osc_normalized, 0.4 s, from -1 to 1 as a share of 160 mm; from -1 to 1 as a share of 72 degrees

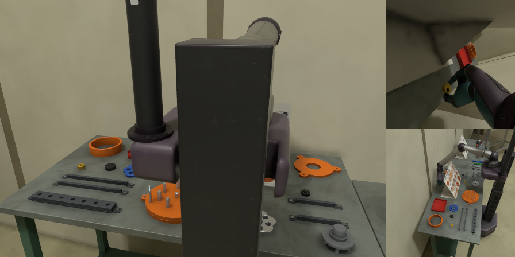R 638 144 67, 27 16 -95, -53 85 -1, 14, tips 15 28 125, 16 68 126, 6 45 65, -10 42 57, -22 41 52. Base. Camera -558 -82 586, 89 27 -36, 28 -96 -1

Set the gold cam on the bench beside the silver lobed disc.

[-0.029, -0.452, 0.002, 0.000, 0.000, 0.000, 1.00, 0.000, 0.000, 0.000, 0.000, 0.000, 0.000, 0.000, 0.000, 0.000, 0.000, 0.000, 0.000, 0.000, 0.000, 0.000, 0.000, 0.000, 0.000]
